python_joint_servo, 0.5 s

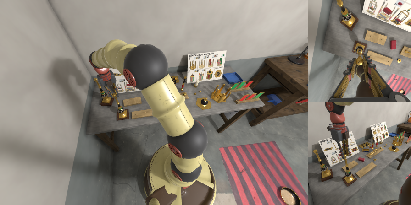R joints -13 14 23 81 -1 61 -169, 632 137 292, 1 -1 -100, 4 -100 1, 22. Torso joints 255. Camera 41 157 916, 50 -30 -81, -50 -86 0
arm.servo_j([-0.227, 0.253, 0.403, 1.412, -0.011, 1.060, -2.949])
arm.gripper.move(0.022)
torso.move(0.255)

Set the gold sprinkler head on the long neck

arm.servo_j([-0.226, 0.257, 0.413, 1.419, -0.011, 1.040, -2.950])
arm.gripper.move(0.017)
